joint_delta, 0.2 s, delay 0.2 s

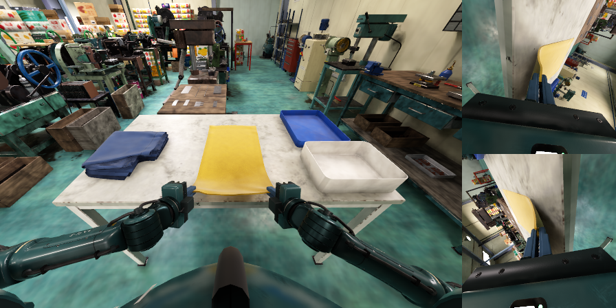R joints 14 44 -48 138 -4 -70 -29, 424 -131 80, 83 21 -52, -53 0 -85, 4. L joints 35 52 -69 138 -4 -71 -13, 425 128 83, 83 -21 -52, 53 0 85, 4. Torso joints 362. Base. Head 0 40. Camera 115 0 499, 77 0 -64, 0 -100 0

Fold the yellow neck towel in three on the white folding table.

R622466550507742333458499 L604486565506779411447502 B500500500 E501500
